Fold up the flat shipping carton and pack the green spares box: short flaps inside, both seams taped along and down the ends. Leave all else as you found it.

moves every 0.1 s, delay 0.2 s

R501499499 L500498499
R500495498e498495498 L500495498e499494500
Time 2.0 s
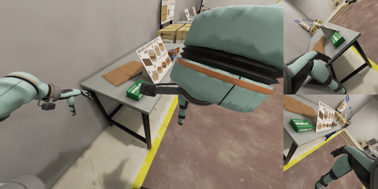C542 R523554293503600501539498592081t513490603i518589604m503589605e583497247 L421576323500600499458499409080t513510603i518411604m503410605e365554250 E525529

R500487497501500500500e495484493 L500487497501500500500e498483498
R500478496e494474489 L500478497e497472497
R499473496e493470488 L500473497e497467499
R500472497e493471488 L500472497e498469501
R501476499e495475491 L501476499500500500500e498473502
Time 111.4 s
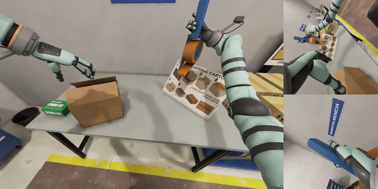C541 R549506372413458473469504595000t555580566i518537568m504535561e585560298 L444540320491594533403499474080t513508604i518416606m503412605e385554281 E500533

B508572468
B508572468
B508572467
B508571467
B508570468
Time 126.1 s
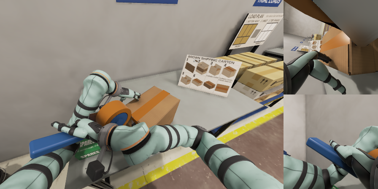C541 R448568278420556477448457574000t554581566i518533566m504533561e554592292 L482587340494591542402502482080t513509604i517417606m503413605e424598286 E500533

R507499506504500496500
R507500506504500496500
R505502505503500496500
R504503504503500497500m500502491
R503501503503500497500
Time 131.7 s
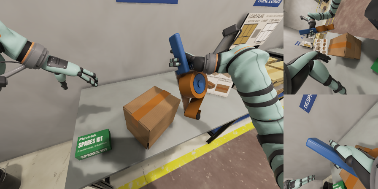C541 R524531331401497489489548587000t555581566i518533566m504532560e609574280 L444548320490594532403498475080t512510603i518411604m503410605e384559279 E500533

R499499499499501498500i500500493
hold
hold
R501499499500500498500
hold
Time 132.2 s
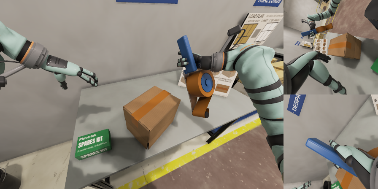C541 R530533336400497493492555583000t555581566i518532565m504532560e611573278 L444548319490594532403498475080t512510603i518411604m503410605e384559279 E500533

R500498498499500498500 L501498499
hold
hold
R499498499500500498500
hold
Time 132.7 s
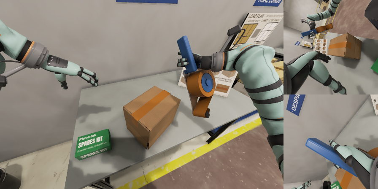C541 R531533336400498493493555583000t555580566i518532565m504532560e612572278 L444548320490594532403498475080t512510603i518411604m503410605e384559279 E500533

hold
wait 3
B500495505
B500486514
R503498498 B501477523
B502469531
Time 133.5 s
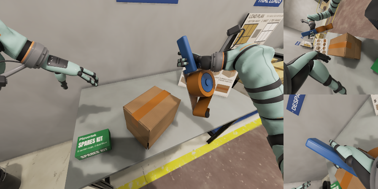C541 R531533336400498493493555583000t555580566i518532565m504532560e612572278 L444548320490594532403499475080t512510603i518411604m503410605e385559279 E500533

B502461539
B502454547
B503448553
B504442558
B504438562
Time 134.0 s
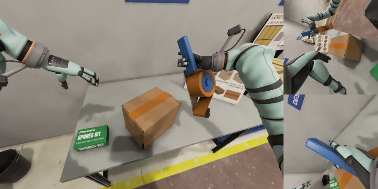C541 R531533336400498493493555583000t555580566i518532565m504532560e612572278 L444548320490594532403498475080t512510603i518411604m503410605e384559279 E500533

B505435566
B505433568
B505432568
B505433567
B505435566
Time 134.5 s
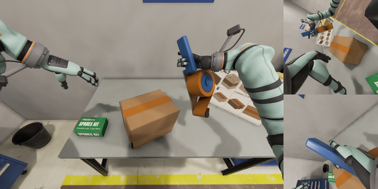C541 R531533337400498493493555583000t555580566i518532565m504532560e611572278 L444548320490594532403498475080t512510603i518411604m503410605e384559279 E500533

B504438563
B504442559
B503447553
B503453546
B502460540
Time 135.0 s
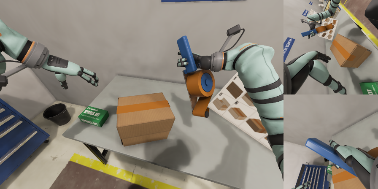C541 R530533337400498493493555583000t555580566i518532565m504532560e611572278 L444548320490594532403498475080t512510603i518411604m503410605e383559279 E500533

B501468532
B501477523
B501486515
hold
hold
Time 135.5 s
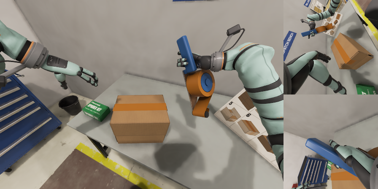C541 R530533336400498493493555583000t555580566i518532565m504532560e610572278 L444548320490594532403498475080t512510603i518411604m503410605e382559279 E500533

hold
hold
hold
hold
hold
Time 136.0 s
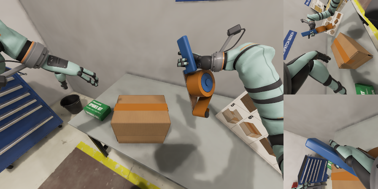C541 R531533336400498493493555583000t555580566i518532565m504532560e612572278 L444548320490594532403498475080t512510603i518411604m503410605e384559279 E500533

hold
hold
hold
hold
hold
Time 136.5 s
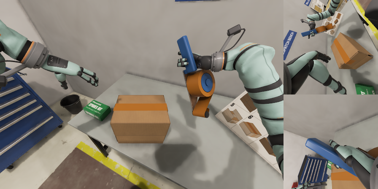C541 R531533336400498493493555583000t555580566i518532565m504532560e612572278 L444548320490594532403498475080t512510603i518411604m503410605e384559279 E500533

hold
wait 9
R515514492494499494500
R531531485488499490500
R537536482486499489500
R537537482486498489500e520497472
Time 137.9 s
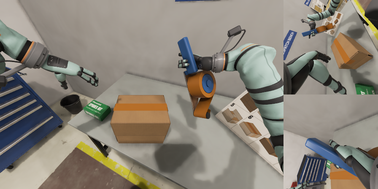C541 R533536335400501492494558581000t555580566i518532565m504532560e614572275 L444548319490594532403498475080t512510603i518411604m503410605e384559279 E500533

R536537483486498489500
R534538484486498488500
R531541485487497489500i501500493
R529543486488497490500
R527545487489498490500e505505483
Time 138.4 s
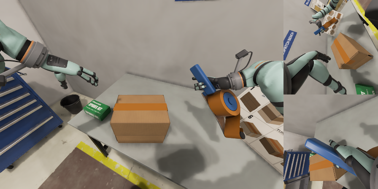C541 R553558327402515489505577564000t555580566i518532565m504532560e625570258 L444548319490594532403498475080t512510603i518411604m503410605e383559279 E500533

R525547489490499490500e502509487
R522550489491498491500e501509489
R520552489491498492500e500510490
R519552490492499492500e499511492
R518552490492499492500
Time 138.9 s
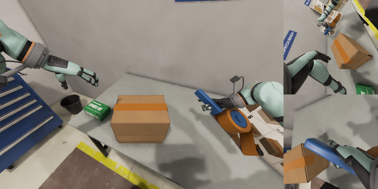C541 R568585321405525482514586548000t555580566i518532565m504532560e628574248 L444548320490594532403498475080t512510603i518411604m503410605e384559279 E500533

R519551491492499492500
R519549492493499493500
R513544493495499494500
R506538495496500495500e491519501
R501532497498500496500e490519502
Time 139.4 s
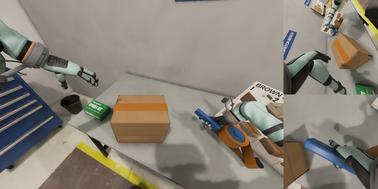C541 R579615316408531476522591536000t556580566i518532565m504532560e627581244 L444548320490594532403498475080t512510603i518411604m503410605e384559279 E500533

R499526498
R499518498
R499512499
R499506499
hold
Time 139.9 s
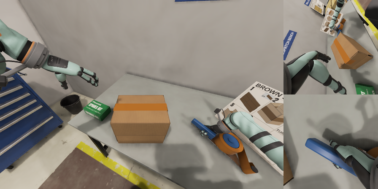C541 R581632315409534474524591533000t555581566i518532565m504532560e622590244 L444548320490594532403498475080t512510603i518411604m503410605e384559279 E500533

hold
hold
hold
hold
hold
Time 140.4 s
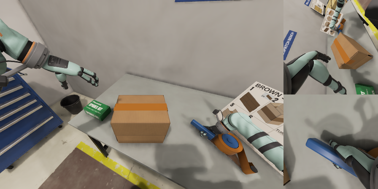C541 R581634315410536475526591533000t556580566i518532565m504532559e622590245 L444548320490594532403498475080t512510603i518411604m503410605e384559279 E500533

R503491500500500501500
R506483500501500501500i500502494m500503497
R505486501506500496500i501510504m500509510
R503493501510500490500i501517511m500518519
R502496501511500488500i501516510m500517519
R501497500511500487500i500510501m500509505
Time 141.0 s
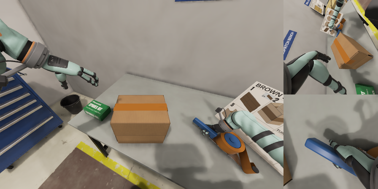C541 R583630315411538476529589535000t555580566i518534567m504534562e624588243 L444548320490594532403498475080t512510603i518411604m503410605e384559279 E500533

R502497501511500487500i501512504m500509508
R503499502511500488500i501522510m500521514e500504491
R503500503511500488500i501524510m500524516
R503500502510500488500i502521506m501522510
R503500502510500488500t501499502i502512502m501514503
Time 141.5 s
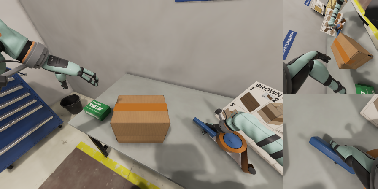C541 R584631317422561486547571552000t553581566i519555580m504555584e625587238 L444548320490594532403498475080t512510603i518411604m503410605e384559279 E500533

R503500502510500489500t501499501i501509502m500505501
R504501503509500490500i501504502m500499500
R504500503508500491500i500502501m499495499
R505500503508500491500i500498500m500495499
R506501504508501491500t500500499i499491500m500495499
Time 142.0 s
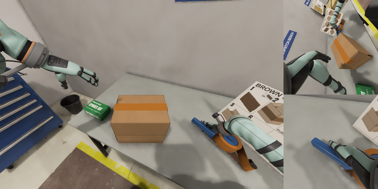C541 R587633319437578499560549563000t554580568i520579589m504576594e625589234 L444548320490594532403498475080t512510603i518411604m503410605e384559279 E500533

R507501505506500493500i499490499m500496499
R509500507504500495500i499491499
R510499508504500496500m500498499
R510496508504500496500m500500501
R509484507m500501500e501497505
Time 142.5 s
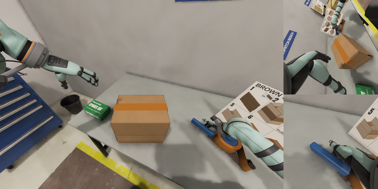C541 R592635323449585509566532568000t554580567i520569588m504570593e624591233 L444548320490594532403498475080t512510603i518411604m503410605e384559279 E500533

R506471505501500499500
R503463503501498498500m500501500
R499459502502494497500
R493454500503489496500
R489449499505484494500
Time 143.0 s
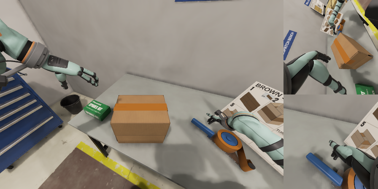C541 R596624327453587512567526570000t554580567i519567588m504571593e626587235 L444548320490594532403498475080t512510603i518411604m503410605e384559279 E500533

R485446498506479492500e507475509
R483444497506477490500e506475510
R481445496507476490500e505475510
R480449495507475491500e503476511
R480454495507474490500e500481514
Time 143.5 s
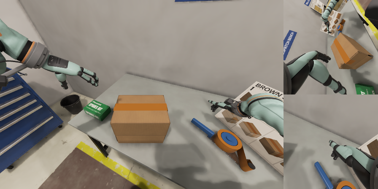C541 R590597326463592507543511590000t554580567i519567588m504571593e631572239 L444548320490594532403498475080t512510603i518411604m503410605e384559279 E500533

R480458495507474490500e498486516
R479462495507474490500
R478467495508473490500
R477472494508473489500
R476475494508472489500e494497521
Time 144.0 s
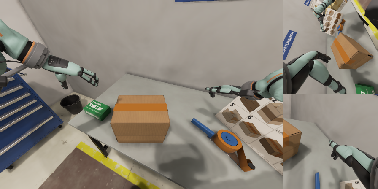C541 R580573324479598505496494600000t554580567i519567588m504571593e631561246 L444548320490594532403498475080t512510603i518411604m503410605e384559279 E500533

R477478493508472489500e491500524
R477480493508472489500
R477480493508472489500
R477479493508472489500
R477479493508472489500e487495527
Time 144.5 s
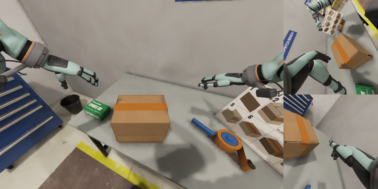C541 R569560321497599515443486581000t554580567i519567588m504571593e628558256 L444548320490594532403498475080t512510603i518411604m503410605e384559279 E500533

R477480493507472489500e485495528
R478480493507472489500e484492527
R480481494507474490500
R488489496505484494500
hold
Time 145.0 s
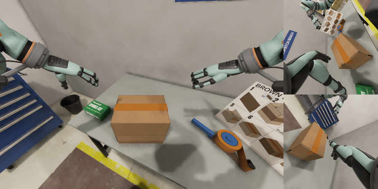C541 R557550319507595530407495537000t554580567i519567588m504571593e621554270 L444548320490594532403498475080t512510603i518411604m503410605e384559279 E500533

hold
hold
hold
R500498499
hold
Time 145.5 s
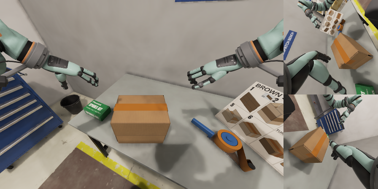C541 R554547319507593536403498524000t554580567i519567588m504571593e619553274 L444548320490594532403498475080t512510603i518411604m503410605e384559279 E500533

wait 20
Rt507493504i500505503m500501500
Rt515468517i499517507m500510502
Rt505436529i499532505m500522502
Rt475414527i498535499m500530501
Rt449417509i499524496m500529496
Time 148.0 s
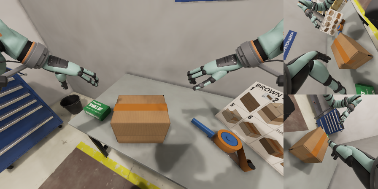C541 R554547319507593535403498524000t561572572i519573592m504573594e619552274 L444548320490594532403498475080t512510603i518411604m503410605e384559279 E500533

Rt452447498i499513496m500520495
Rt472471489i500505497
Rt488488493
Rt497495495i500501499
Rt497498498
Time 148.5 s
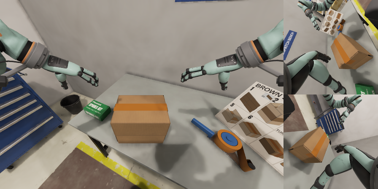C541 R554547319507593535403498524081t518474594i518609590m504610592e619552274 L444548320490594532403498475080t512510603i518411604m503410605e384559279 E500533

R502511502497496503500t498520512i500495505m500494505 L496511502497503497500
R506533507492491509500t498512508i500489509m500488509 L490533509492508491500
R509548512489488513500t499509506i500488509m500487509e495554495 L486548514489511486500e510557491
R510553514488487514500t500502501i500487509m500487508e490555495 L486552516488512485500e514555491
R510554514488488513500i500488507m500489506e487548495 L487552516488512486500e515545491
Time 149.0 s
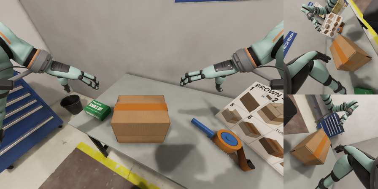C541 R555554321498595530402493517081t513480598i518606593m504606596e619561273 L442556322498596527402504480080t512510603i518411604m503410605e384568278 E500533

R508553512489489512500t500502501i500493504m500495503e485540496 L488551513490511487500e516535492
R503554509491490512500t500504502i500494503m500496502e482536496 L493551510492509488500e518532492
R498555506494493510500t500506503e480536494 L500552506494506490500e521531492
R493556503497497508500t500501500i500497501e479537491 L506553503497503492500e524533490
R489555500499499507500t500511502i500490503m500494501e477537488 L510554501499501493500e527535488
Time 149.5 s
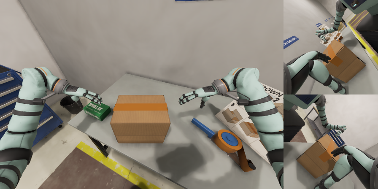C541 R558585327468595505405469499081t513484600i518591603m504592604e612586269 L437585329529596504404529498080t512510603i518411604m503410605e393592272 E500533

R490540498500500505500t500503501i500501500m500499500 L510541499500500495500
R495517498t500508503i500497501m500497501 L505518499
R499502499t500498501i500504499m500502500
Rt500498500i500502499
L500498499500500500500
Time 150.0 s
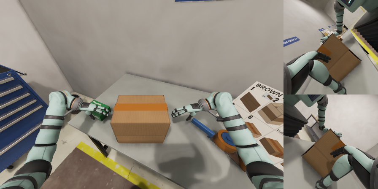C541 R553609328457590501410457497081t513491603i518587605m504588605e603602264 L442609330540592500408540500080t513510603i518411604m503410605e403607266 E500533

L500498499
hold
hold
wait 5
R491503502 L510503500
R482506504 L520508501
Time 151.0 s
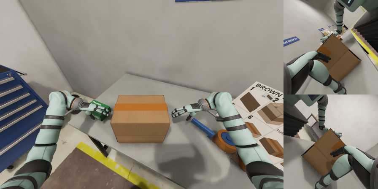C541 R554609328458591502409458497081t513490603i518585605m504589605e603602264 L442609330540592500408540500080t513510603i518411604m503410605e403606266 E500533

R482505504501501500500 L520508501
R486503503 L515504501
R489500500 L511500500
R491498499 L509499499
R495498499
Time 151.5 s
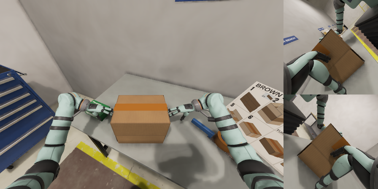C541 R546612330458591503409458498081t513490603i518585605m504589605e598604266 L450612331540592500408540500080t513510603i518411604m503410605e409609267 E500533

Rm499504499 L503500499500501500500i500498499
Rm499506499 Li500496499m500496499
Ri500505498m499507499
Ri500506498m499508499 Li500495498m501495499
Ri500507498m499509498 Li500495498m501494499
R497497499499500501500m499509498 L503497498500500499500i500494498e505502502
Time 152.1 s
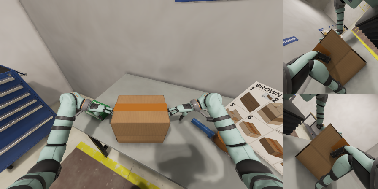C541 R545612331457590503410457498081t513490603i517585605m504585606e597605266 L452612331541591500409541501080t513510603i518414605m503414606e410610268 E500533

R496490499499500505500i501507498m499509498 L504490498500500495500i500494498m501493498e506502502
R495484498500500508500i501508497m499510498 L505485499500500492500i500493497m501492498
R495484498500499510500 L505484498500500491500i500491496m500491498
R496487498499499511500i501510496m499512497 L505487498499500490500m500489498
R496490498499500510500i502511496m499513497 L505491498499501489500i500488495m500488498
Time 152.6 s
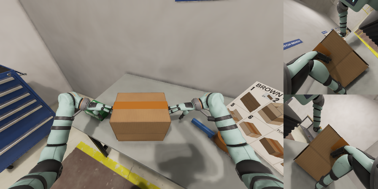C541 R544607330449586502414449498081t513489603i517585605m503585606e597605266 L452608331549587500413549500080t513510603i518416606m504415606e411610267 E500533

R495494498497500510500i502511496 L505494498497501489500i499487494m500487497
R495496497493500511500i502511496m499513497 L505497497493500489500i499486494m500487497
R494498496489501511500 L506499496489499490500i499485493m500486497
R493500495484501510500i502510496m499513497e492507498 L507499495484498490500
R493500494480501509500i502510496 L508500494480498491500i500487494m500488498
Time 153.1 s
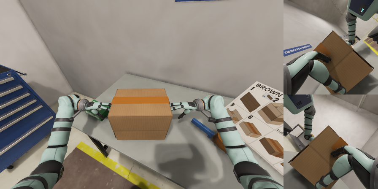C541 R543603329431573497427431504081t513489603i517588605m504588605e596607265 L454604330567574494426567495080t513510603i518414605m504412605e412611266 E500533

R492501493477502508500 L507501493477498492500i500488494m500488498e504504495
R492501492475502507500 L507500492474498494500e503504494
R492500491472502505500 L508499491471498495500
R492498490469502504500 L508499490469498496500m500489499
R492497490467503504500i502503498 L507497490467497497500i501494497
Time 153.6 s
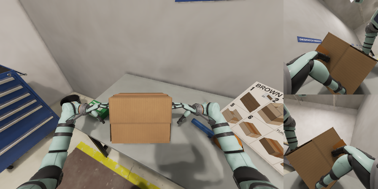C541 R542603326418552474442428538081t513489603i518593602m503590604e595610261 L455603326580553470440570461080t513510603i517407603m504410604e412614263 E500533

R492496490466503503500i501501499 L507495491466497497500i501496498
R492495490466503502500i501499500 L507494491466497498500i501498499
R492494491466503502500i500497501 L507494491466497498500i501501501e492503486
R493494493466503502500i499495503m501512499 L508493493466496498500i500505502m499487498e492502486
R493494494465504501500i498495503m501512499 L508493494465496499500i500506502m499487498e487498487
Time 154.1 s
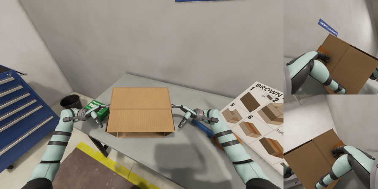C541 R540600321412522458453462579081t513489603i519595601m502590604e600611253 L456600321586521454450535421080t513511603i518405601m504412605e407616254 E500533

R492493495464504501500 L508493495465496500500m500487498
R491493496464504500500 L508494496465496500500i500502501m500487498
R490494497464503500500m501506500 L509495497464497500500
R490495499465502500500m502501501 L509496499464497501500m500491499
R491496501465502499500m502496503 L509498501465498502500m500494500e479481506
